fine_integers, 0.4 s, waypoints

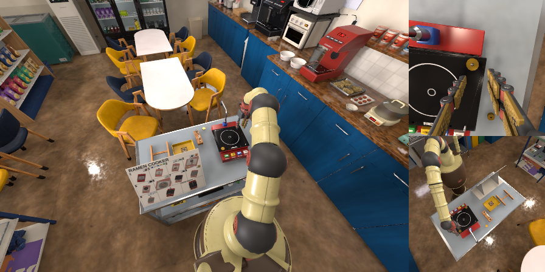R 685 -366 117, 0 0 -100, 7 -100 0, 44. Base. Head -19 53. Camera 52 163 1015, 57 -20 -80, -33 -95 0
68546,-36600,11666,-31388,-1169,-76,4436,0,0,0,-3318,9230

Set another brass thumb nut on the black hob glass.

60334,-39604,12076,-28031,-14030,-26,4441,1,-6,1,-3315,9231
